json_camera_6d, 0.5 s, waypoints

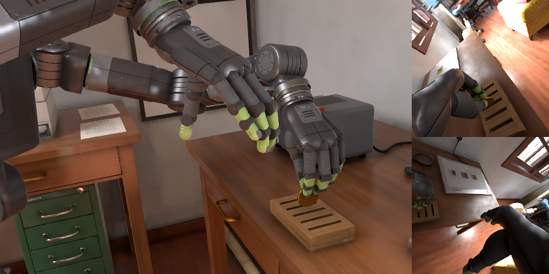R 25 -4 509, 9 95 31, 88 7 -47, 96, tips 15 -12 123, 21 106 124, 4 106 125, -13 107 122, -28 104 102. L 170 82 677, 11 96 27, -28 -23 93, 0, tips 16 -41 124, 21 -54 125, 5 -55 125, -12 -49 122, -28 -51 109. Camera 378, -10 -95 -31
{"right": {"position": [0.025, -0.004, 0.509], "rotation": [0.465, -0.316, 0.827, 0.881, 0.068, -0.469], "gripper": 0.096, "thumb": [0.015, -0.012, 0.123], "index": [0.021, 0.106, 0.124], "middle": [0.004, 0.106, 0.125], "ring": [-0.013, 0.107, 0.122], "little": [-0.028, 0.104, 0.102]}, "left": {"position": [0.170, 0.082, 0.677], "rotation": [-0.955, 0.173, -0.239, -0.275, -0.228, 0.934], "gripper": 0.000, "thumb": [0.016, -0.041, 0.124], "index": [0.021, -0.054, 0.125], "middle": [0.005, -0.055, 0.125], "ring": [-0.012, -0.049, 0.122], "little": [-0.028, -0.051, 0.109]}}

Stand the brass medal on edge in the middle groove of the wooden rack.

{"right": {"position": [0.025, -0.004, 0.508], "rotation": [0.465, -0.317, 0.827, 0.880, 0.067, -0.469], "gripper": 0.096, "thumb": [0.015, -0.012, 0.123], "index": [0.021, 0.106, 0.124], "middle": [0.004, 0.106, 0.125], "ring": [-0.013, 0.107, 0.122], "little": [-0.028, 0.104, 0.102]}, "left": {"position": [0.171, 0.088, 0.679], "rotation": [-0.959, 0.167, -0.229, -0.259, -0.186, 0.948], "gripper": 0.000, "thumb": [0.018, -0.057, 0.118], "index": [0.020, -0.043, 0.121], "middle": [0.005, -0.048, 0.122], "ring": [-0.012, -0.049, 0.122], "little": [-0.028, -0.051, 0.109]}}
